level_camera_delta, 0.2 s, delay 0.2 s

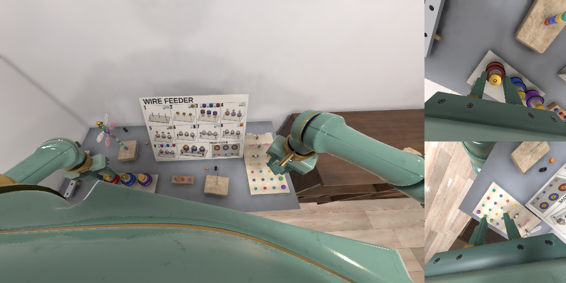R 215 447 170, 0 100 0, -80 0 60, 36. L -433 567 178, 0 100 0, 92 0 39, 36. Base. Head 12 59. Camera 639, 0 86 52, 100 0 0

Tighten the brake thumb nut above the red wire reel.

R500500500500500500499 L500500500500401500500 B500500500 E500500
